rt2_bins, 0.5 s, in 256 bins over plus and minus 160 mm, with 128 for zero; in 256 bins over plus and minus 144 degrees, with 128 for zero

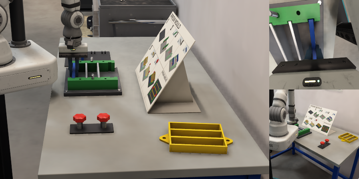R 42 324 42, 1 -1 -100, -46 -89 1, 12. Base. Camera 1574 -403 693, -77 51 -39, 55 84 2

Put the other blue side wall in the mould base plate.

0 128 128 128 128 128 128 186 128 128 128
